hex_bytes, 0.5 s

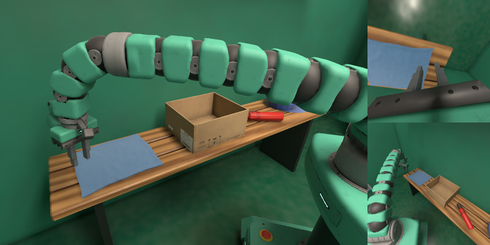R -302 396 492, -11 99 2, -52 -4 -85, 30. Camera 542, 1 48 88, 100 -1 0

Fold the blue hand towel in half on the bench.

841884ABA7FB7BD424BA5
